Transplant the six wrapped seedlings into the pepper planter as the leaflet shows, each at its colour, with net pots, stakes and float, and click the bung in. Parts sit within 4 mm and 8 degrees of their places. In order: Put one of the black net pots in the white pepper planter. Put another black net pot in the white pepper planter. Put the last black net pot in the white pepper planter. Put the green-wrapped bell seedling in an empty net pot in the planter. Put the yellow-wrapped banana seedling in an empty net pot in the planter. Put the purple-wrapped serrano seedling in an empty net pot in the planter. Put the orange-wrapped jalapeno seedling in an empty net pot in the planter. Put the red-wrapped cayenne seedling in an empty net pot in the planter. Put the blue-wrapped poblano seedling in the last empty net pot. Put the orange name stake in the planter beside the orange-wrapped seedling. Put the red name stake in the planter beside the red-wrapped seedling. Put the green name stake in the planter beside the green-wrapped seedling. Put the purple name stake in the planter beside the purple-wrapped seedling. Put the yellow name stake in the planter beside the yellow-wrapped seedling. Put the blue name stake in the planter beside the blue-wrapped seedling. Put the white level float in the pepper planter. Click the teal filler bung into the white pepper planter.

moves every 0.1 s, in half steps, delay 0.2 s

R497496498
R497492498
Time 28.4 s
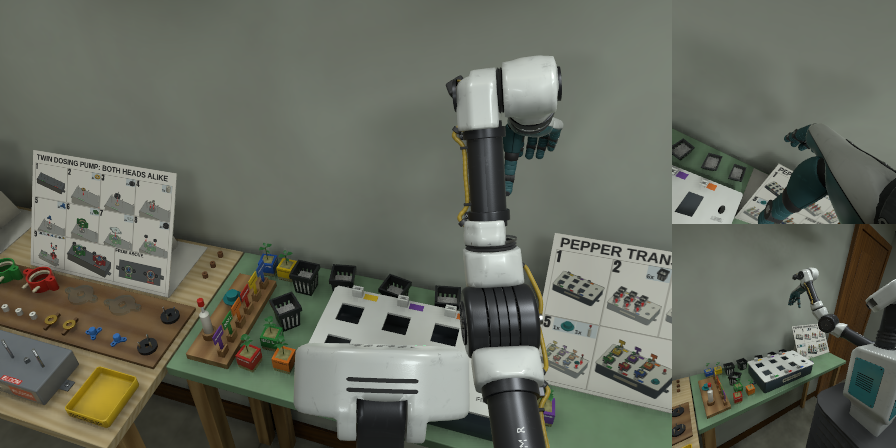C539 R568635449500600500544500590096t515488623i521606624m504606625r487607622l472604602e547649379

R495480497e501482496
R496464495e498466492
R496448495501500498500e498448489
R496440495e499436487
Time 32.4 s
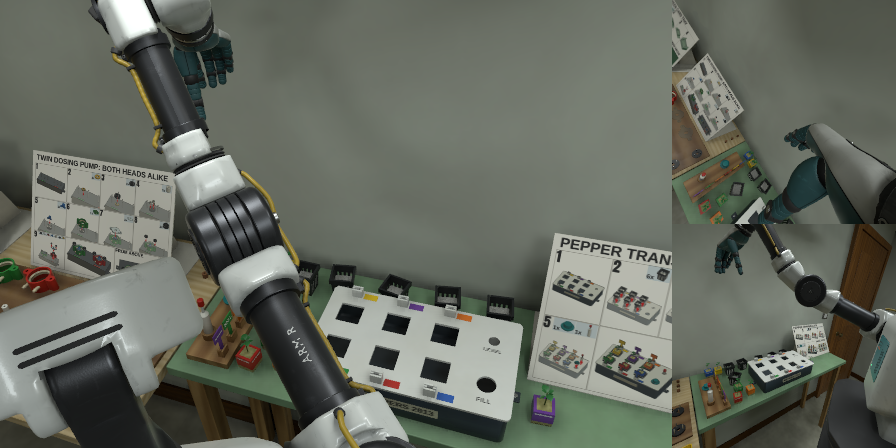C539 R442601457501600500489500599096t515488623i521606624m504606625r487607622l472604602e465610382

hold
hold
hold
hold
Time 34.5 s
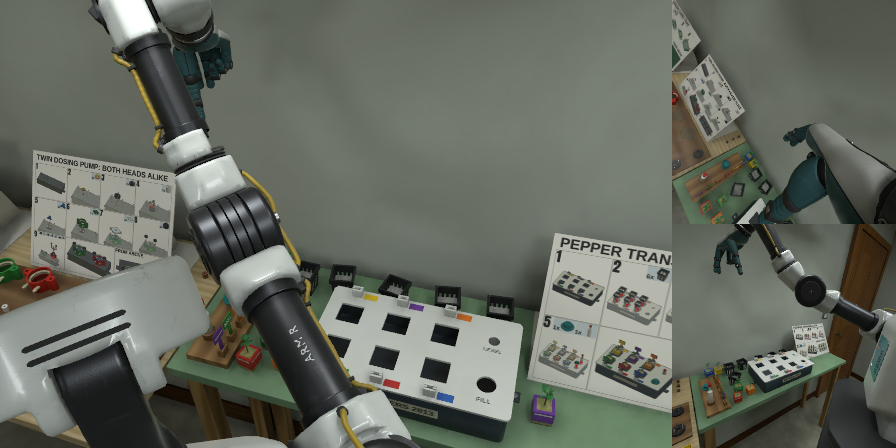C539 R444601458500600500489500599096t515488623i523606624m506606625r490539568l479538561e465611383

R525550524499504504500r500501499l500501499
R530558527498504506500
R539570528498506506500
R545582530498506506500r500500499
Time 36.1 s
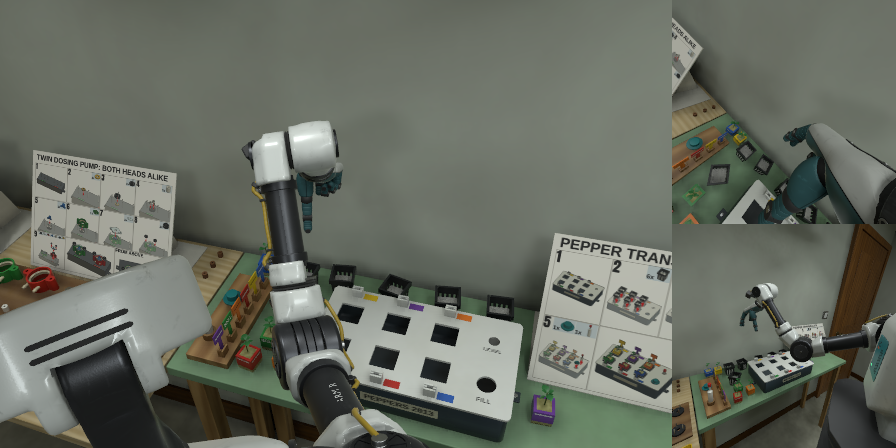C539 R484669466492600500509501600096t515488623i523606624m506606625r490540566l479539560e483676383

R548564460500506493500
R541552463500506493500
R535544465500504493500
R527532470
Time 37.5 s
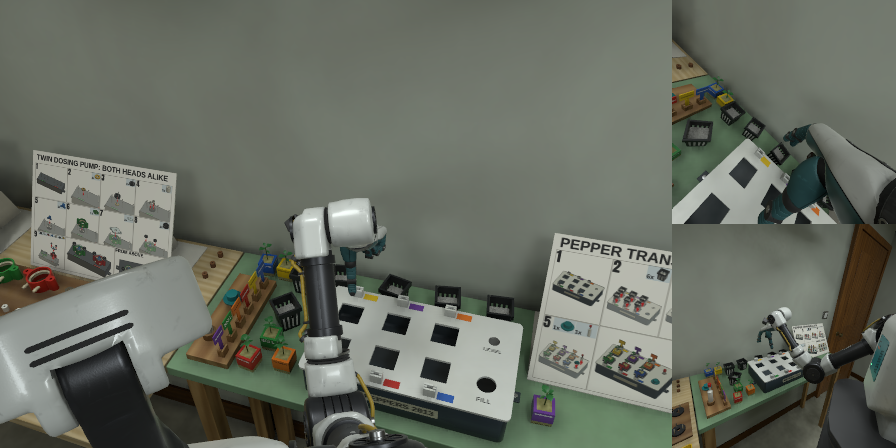C539 R501691454500600500516500599096t515488623i523606624m506606625r490540566l479539560e491694370

hold
hold
R516508505t500505501i500493501m500494500
R534520513t500512501i500485501m500488500
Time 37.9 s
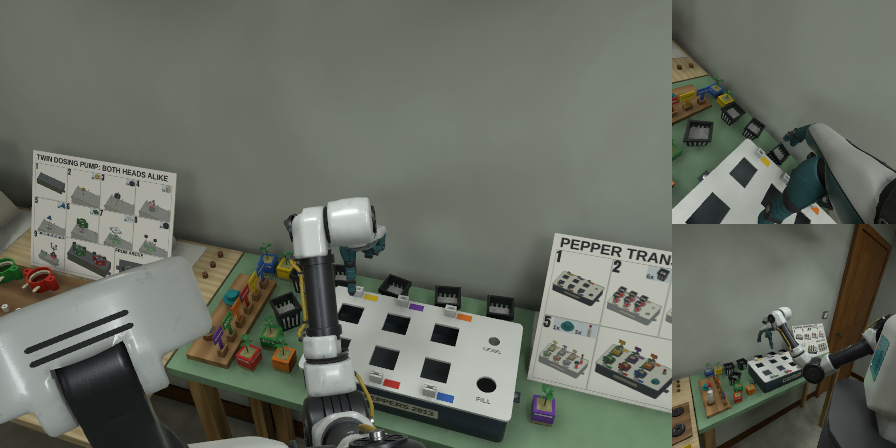C539 R501691453500600500516500599096t515488623i523606624m506606625r490540566l479539560e490694370

R558534521t500513501m500488500
R571542527t500506500i501496500m500495500
R582548532t500505500i501498500m500495500
R586552533t500504500i500497500m500498500
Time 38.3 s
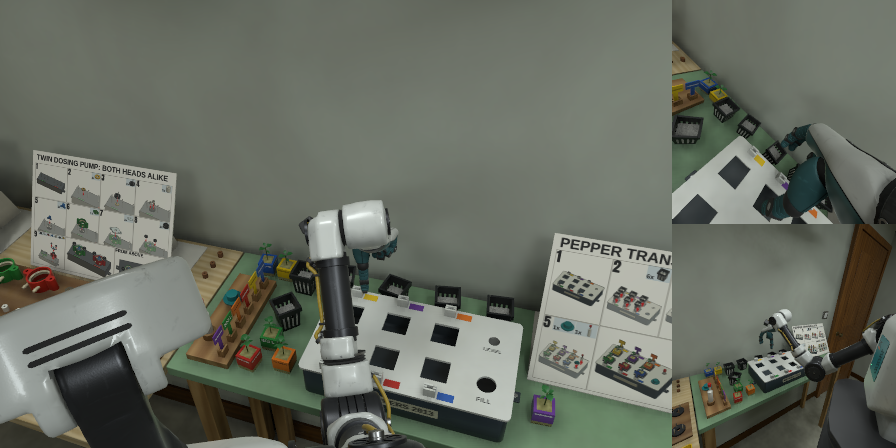C539 R510697457500600500516500599077t515500624i523591625m506594625r490540566l479539560e501695370

R588554534t500512501i499493500m500495500r500501498l500500498
R590554535t500504500i500499500m500498500r500501500l501500500
R591554536t500498500i500502500
R588552534r500500501l500500501
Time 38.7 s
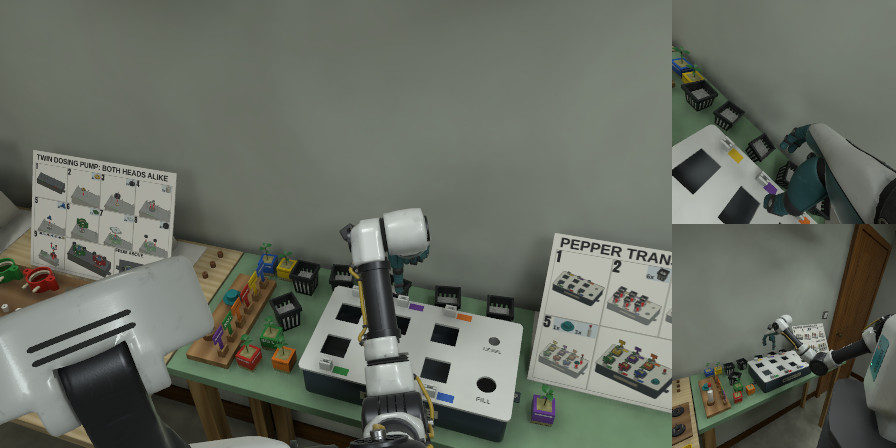C539 R527708464500600499516501599065t515509625i523587625m506590625r490540565l479539559e516695370

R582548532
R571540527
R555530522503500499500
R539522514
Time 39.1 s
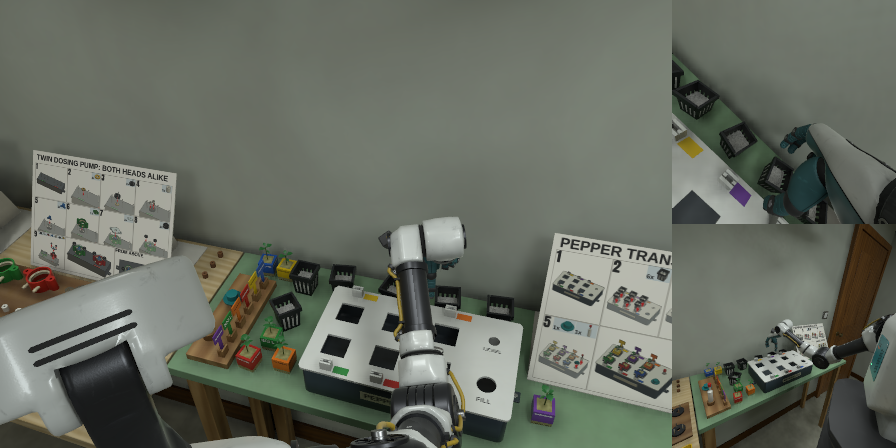C539 R544718471500600499516501599071t515504625i523590625m506590625r490541566l478539560e525690372

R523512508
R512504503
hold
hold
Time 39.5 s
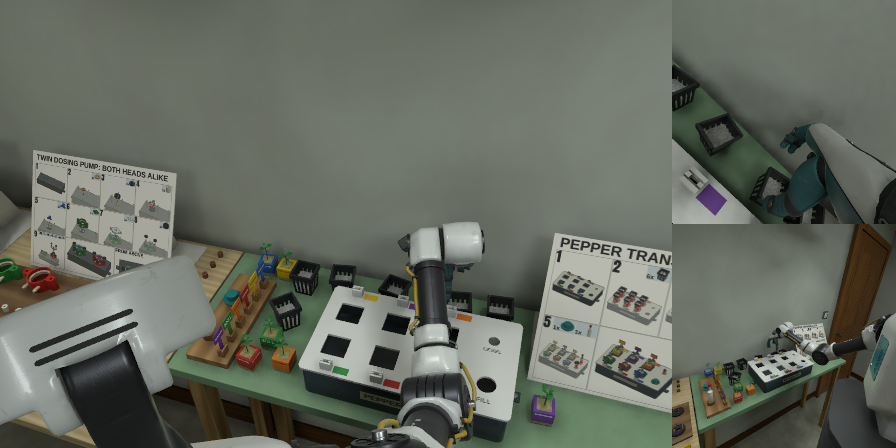C539 R550722473500600500516500599071t515504625i523590625m506590625r490541566l478539560e527688373

hold
R497480493500492500500
R495466489500482500500
R494456480500472500500
R492462468500468500500
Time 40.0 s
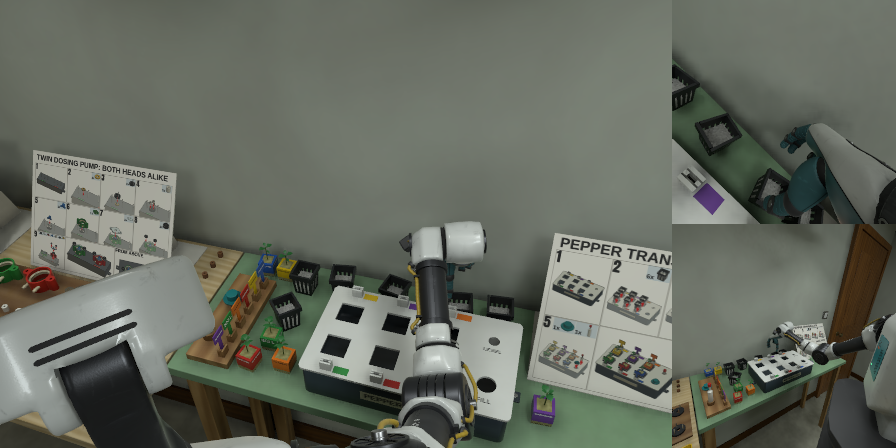C539 R550719473500600500511500599071t515504625i523590625m506590625r490541566l478539560e529688373

R490468457500462500500
R486476452500458500500
R487484451500456500500
R486490448499456502500
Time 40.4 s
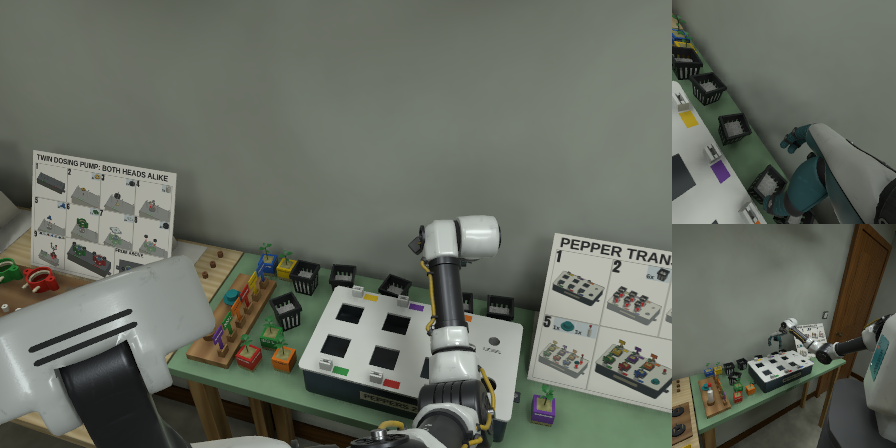C539 R548714467500600500491500600071t515504625i523590625m506590625r490541566l478539560e534689370

R486496448499458502500
R486498448499458502500
R485498450499458502500
R487500451499458502500
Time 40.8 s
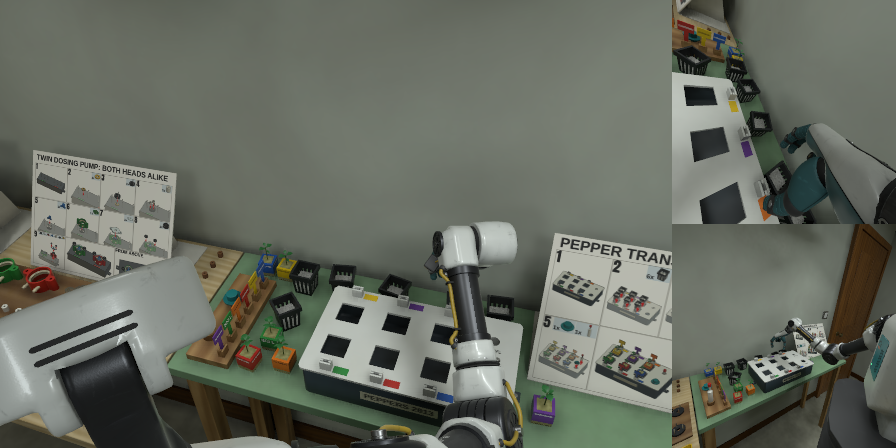C539 R546713458500600500463500593071t515504625i523590625m506590625r490541566l478539560e542690363

R488502456500462500500
R490506460500466500500
R493508471499474502500
R495510482499482502500
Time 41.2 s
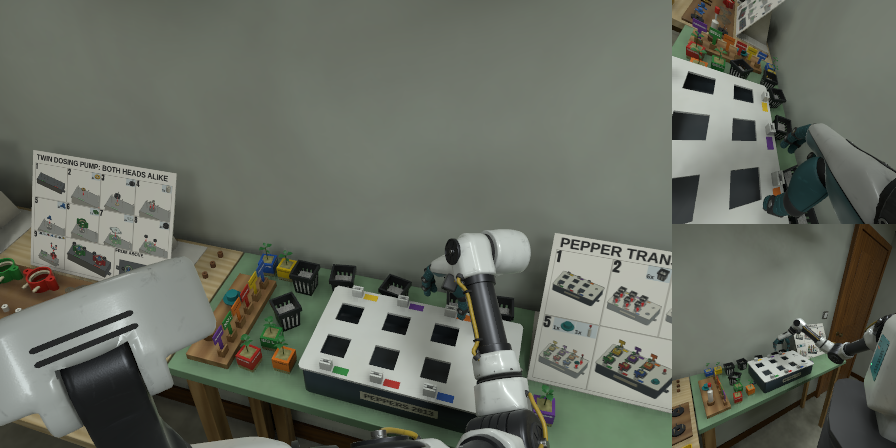C539 R544714448500600500438500578071t515504625i523590625m506590625r490541566l478539560e551690356

R497506491
hold
hold
hold
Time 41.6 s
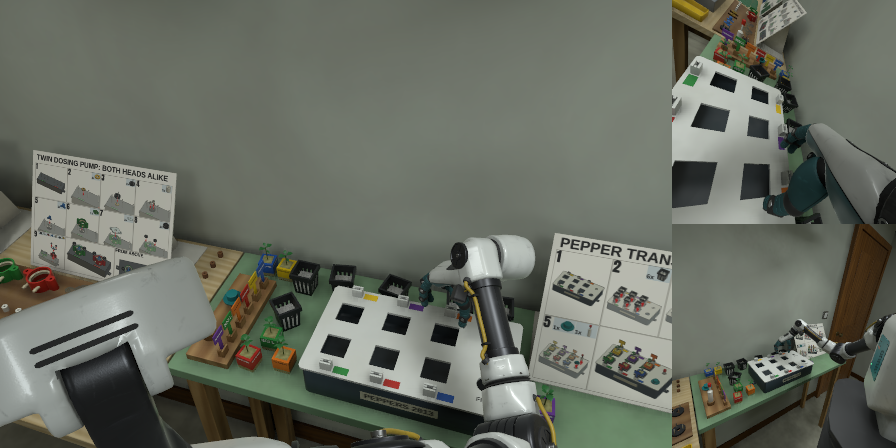C539 R543716446500600500432500573071t515504625i523590625m506590625r490541566l478539560e552689355

B500499501
B498495504
B496489509
B494482514
B493476519
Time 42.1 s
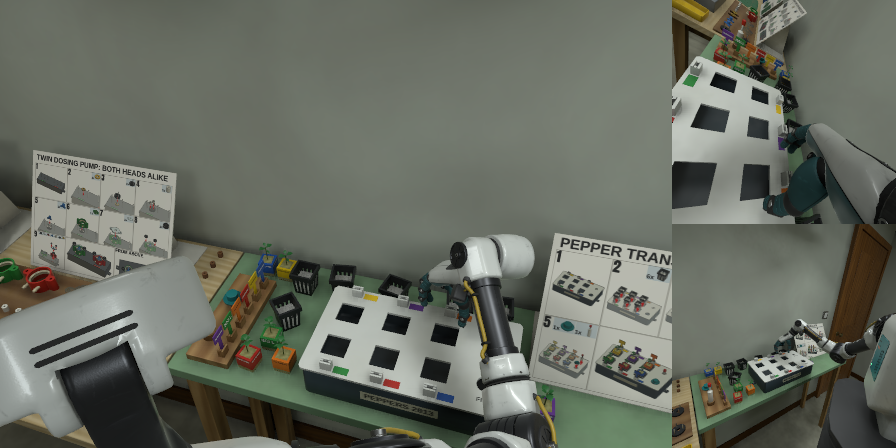C539 R543716447500600500431500573071t515504625i523590625m506590625r490541566l478539560e553689355

B492471523
B490467526
B489462530
B488460532
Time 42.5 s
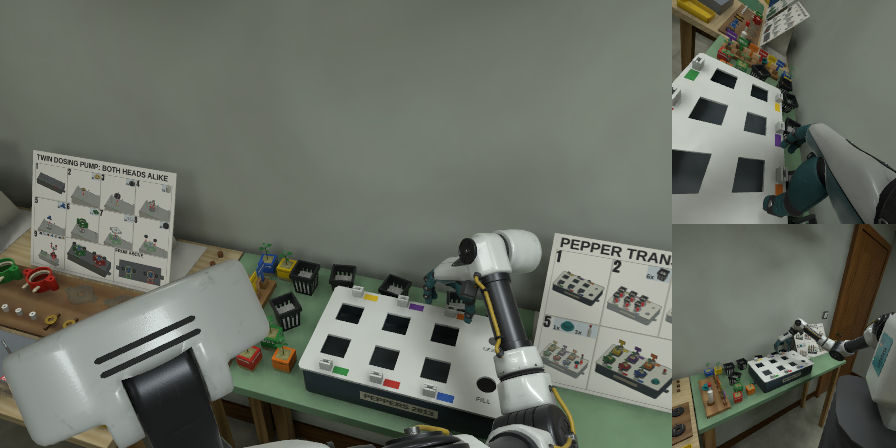C539 R547716450500600500427500568071t515504625i523590625m506590625r490541566l478539560e562689359

B488457534
B487455536
B487455536
B487455536
